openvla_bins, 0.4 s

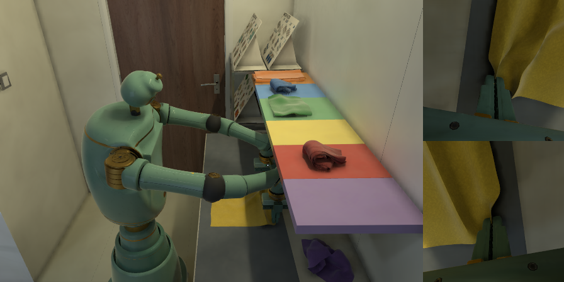R 257 318 1257, 3 87 48, 100 -2 -3, 2. L 259 192 1485, 5 87 49, -100 3 4, 2. Base. Camera 1767, -3 -87 -49

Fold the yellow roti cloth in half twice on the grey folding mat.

116 106 116 126 141 106 7 123 104 116 127 139 109 7 128 128 128
